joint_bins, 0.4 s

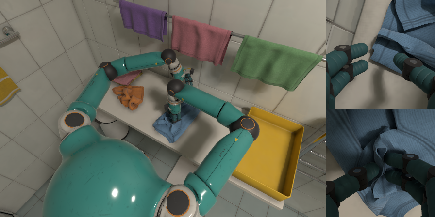R joints 118 39 -75 103 -86 85 27, 445 37 889, 4 8 -100, -45 -89 -9, 6, tips 0 -10 142, 12 13 144, -12 13 144. L joints 103 52 -57 84 -94 74 -109, 640 62 925, 27 -37 -89, -93 -32 -16, 30, tips 0 24 146, 12 -23 147, -12 -23 147. Torso joints 384. Base. Camera -10 -258 1667, 48 37 -79, 58 -81 -2

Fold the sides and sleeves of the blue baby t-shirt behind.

128 129 128 129 128 128 128 0 128 131 127 128 125 128 128 125 128 128 128 128 128 128 128 128 61 128 128 128 128 128 128 128 128 128 128 128 128 128
